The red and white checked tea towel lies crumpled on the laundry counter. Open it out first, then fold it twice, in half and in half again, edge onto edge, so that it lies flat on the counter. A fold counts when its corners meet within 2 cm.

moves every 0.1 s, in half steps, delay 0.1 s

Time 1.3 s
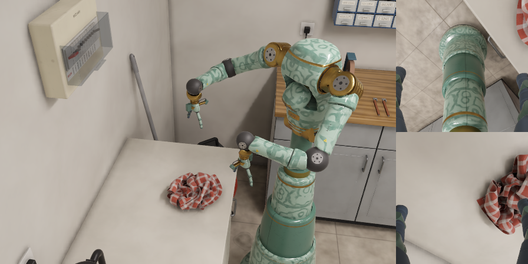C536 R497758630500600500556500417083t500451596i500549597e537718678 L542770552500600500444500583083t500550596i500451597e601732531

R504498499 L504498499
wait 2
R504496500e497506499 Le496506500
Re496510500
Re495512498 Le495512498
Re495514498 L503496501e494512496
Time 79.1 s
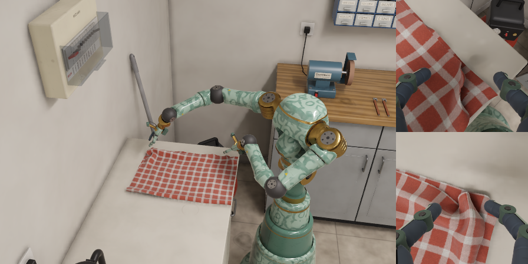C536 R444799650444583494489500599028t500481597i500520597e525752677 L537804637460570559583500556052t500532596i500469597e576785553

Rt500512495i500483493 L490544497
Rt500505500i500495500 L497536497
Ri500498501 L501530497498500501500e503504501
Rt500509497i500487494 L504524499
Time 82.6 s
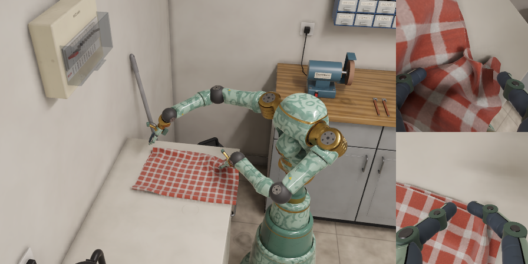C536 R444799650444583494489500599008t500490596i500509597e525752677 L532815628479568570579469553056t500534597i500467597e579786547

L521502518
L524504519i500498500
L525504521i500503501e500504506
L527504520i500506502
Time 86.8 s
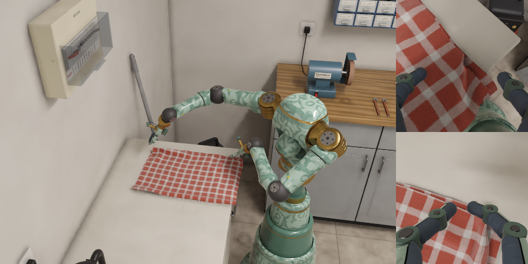C536 R444799650444583494489500599008t500490596i500509597e525752677 L544808635461572558583500556056t500534597i500467597e579787551

hold
hold
R504494499 L502496499
R504484499e499488496 L502488499e514506510
R504472500e499478496 L504474499e528506517
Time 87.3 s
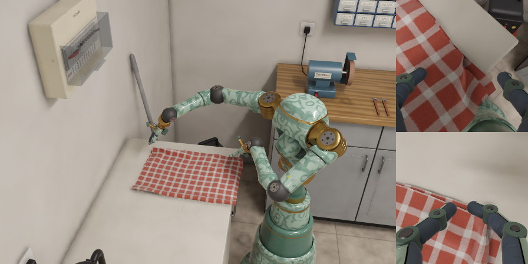C536 R444799650444583494489500599008t500490596i500509597e525752677 L544806635461572558583500556056t500534597i500467597e579787551

R504462500e500470496 L504462499e528494519
R504452499e498466494 L502454499e522484520
R504446499e499466496 L502448499e518478521
R504450499e500466496 L504452499e515474518
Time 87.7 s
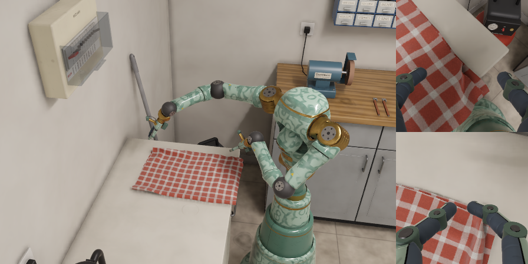C536 R444790650444583494489500599008t500490596i500509597e525745677 L544798635461572558583500556056t500534597i500467597e584787554

R504458500e498466494 L504458500e514472514
R504458500e498466494 L503458501e511470513
R504456499e498466494 L502458499e511470513
R504460499e498466494 L504460499e511470513
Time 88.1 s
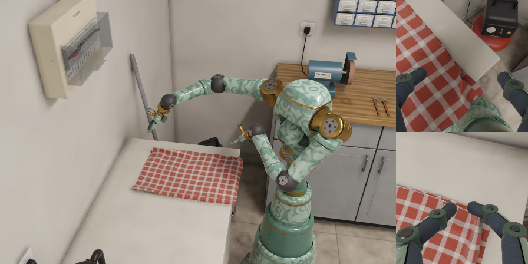C536 R444780650444583494489500599008t500490596i500509597e526738677 L544788635461572558583500556056t500534597i500467597e587781557

R504460499e498466494 L504460499e511470513
R504458499e498466494 L502458499e509468514
R504458499e498466494 L503460501e509468514
R504460500e498466494 L504462500e511468513
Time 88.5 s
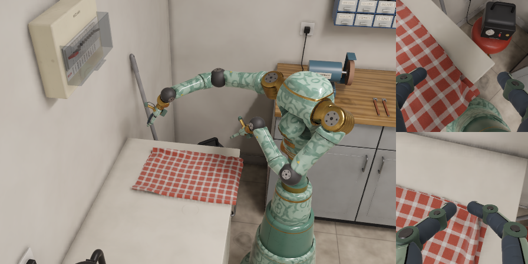C536 R444772650444583494489500599008t500490596i500509597e526730677 L544779635461572558583500556056t500534597i500467597e590774560

R504460500e498466494 L504460499e511468513
R504458499e498466494 L504460499e512468515
R504456499e498466494 L504458499e513470519
R504462500e498468494 L504462499e516470520
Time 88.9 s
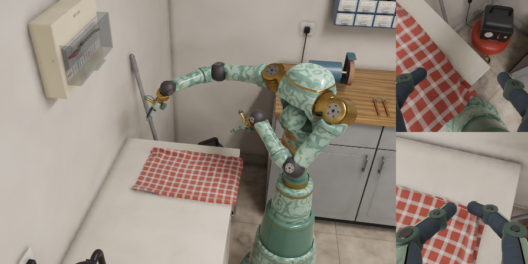C536 R444763649445583494489500599008t500490596i500509597e526722677 L544771635461572558583500556056t500534597i500467597e593768563

R504472500e499472492 L504474500e519472516
R504486499 L502486499e517486517
Le509500514
hold
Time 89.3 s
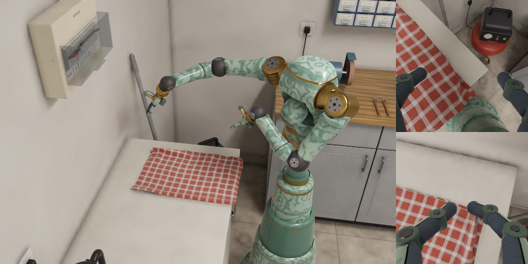C536 R444759650444583494489500599008t500490596i500509597e526716676 L544766635461572558583500556056t500534597i500467597e598763566

L504498499500500500500
hold
L504498500
hold
Re500518494
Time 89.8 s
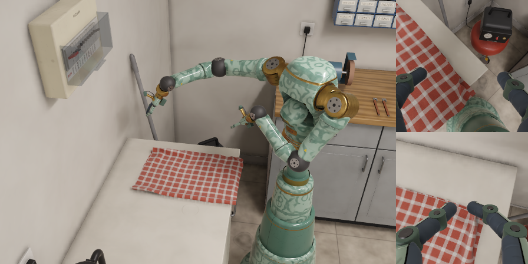C536 R444759650444583494489500599008t500490596i500509597e526716676 L545767635461572558583500556056t500534597i500467597e598763567

Re501528491
Re502534489
Re502530489
Re501530487
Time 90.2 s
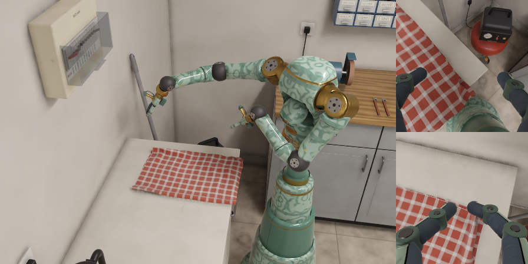C536 R444759650445583494489500599008t500490596i500509597e527721675 L545766635461572558583500556056t500534597i500467597e598763567

Re500530483
Re501532480
R513502495496498500500t500488500i500512500e507528491 L504500492499502503500t500489500i500511500
R529508487489496500500t500487500i500513500e517520513 L501502480494502507500t500489499i500515499
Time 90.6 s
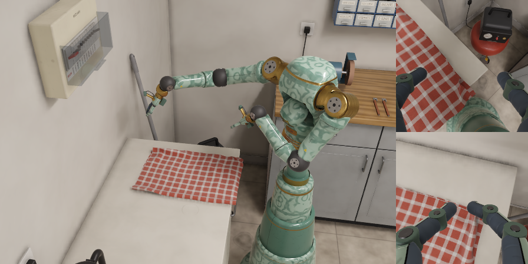C536 R444759650444583494489500599008t500490596i500509597e528727672 L545766635461572558583500556056t500534597i500467597e598763567

R551518477480492499500 L501506463489504510500t500497500i500503500
R576528463470488498500 L502512448485508516500t500499500i500505499
R594534455463484499500 L502516435482510521500t500484495i500526490
R604538451459482498500e561510556 L499518428480512522500t500496500i500502500
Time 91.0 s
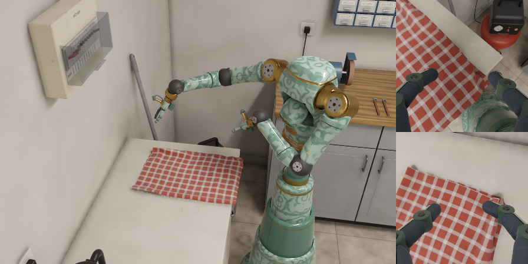C536 R456764643446581475482518597033t500478597i500521597e535730680 L544769626457573553585513552036t500525597i500478597e599763560

R609542454459484498500e566520546 L500522425479512523500
R611544459458486496500e573530537 L500526425479510525500
R613546467459494494500e582540527 L503530427479512525500
R617544476462506489500e592546519 L503532428477512525500t500501500
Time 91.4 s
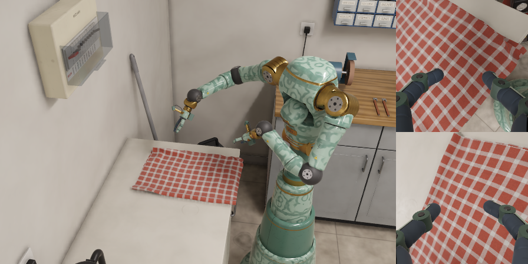C536 R479773633452569446472547584033t500478596i500522597e549734691 L543774610448572546584535541031t500522597i500480597e605761546

R619542482463512486500 L506536430475512526500
R619542486462512484500 L506540430477512525500i500499500
R618542491462512484500 L505542432477512525500
R618542495462514484500 L506542434475514526500
